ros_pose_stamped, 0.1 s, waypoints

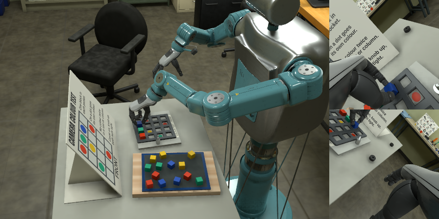R 353 -323 78, -11 0 -99, 99 0 -11, 96, tips 15 -12 123, 21 106 124, 4 106 125. L 556 -84 40, 0 0 -100, -100 7 0, 7, tips 15 -31 124, 16 -61 125, 7 -45 62. Base. Camera 837 1112 1024, -25 -76 -60, -95 30 2
right_pose: {position: {x: 0.3529, y: -0.3226, z: 0.0778}, orientation: {x: -0.706, y: -0.706, z: 0.038, w: 0.039}}
right_gripper: {position: 0.0960}
right_thumb: {thumb_x: 0.0150, thumb_y: -0.0120, thumb_z: 0.1231}
right_index: {index_x: 0.0212, index_y: 0.1057, index_z: 0.1242}
right_middle: {middle_x: 0.0040, middle_y: 0.1063, middle_z: 0.1253}
left_pose: {position: {x: 0.5560, y: -0.0842, z: 0.0400}, orientation: {x: 0.682, y: -0.732, z: -0.001, w: 0.001}}
left_gripper: {position: 0.0072}
left_thumb: {thumb_x: 0.0154, thumb_y: -0.0307, thumb_z: 0.1238}
left_index: {index_x: 0.0157, index_y: -0.0613, index_z: 0.1251}
left_middle: {middle_x: 0.0066, middle_y: -0.0445, middle_z: 0.0625}
base: {forward: 0.0000, left: 0.0000, turn_left: 0.000}

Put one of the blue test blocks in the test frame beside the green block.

right_pose: {position: {x: 0.3527, y: -0.3225, z: 0.0774}, orientation: {x: -0.706, y: -0.706, z: 0.038, w: 0.039}}
left_pose: {position: {x: 0.5564, y: -0.0841, z: 0.0363}, orientation: {x: 0.680, y: -0.733, z: 0.000, w: 0.000}}
left_gripper: {position: 0.0000}
left_thumb: {thumb_x: 0.0164, thumb_y: -0.0377, thumb_z: 0.1218}
left_index: {index_x: 0.0167, index_y: -0.0543, index_z: 0.1231}
left_middle: {middle_x: 0.0066, middle_y: -0.0446, middle_z: 0.0624}
base: {forward: 0.0001, left: -0.0006, turn_left: 0.000}
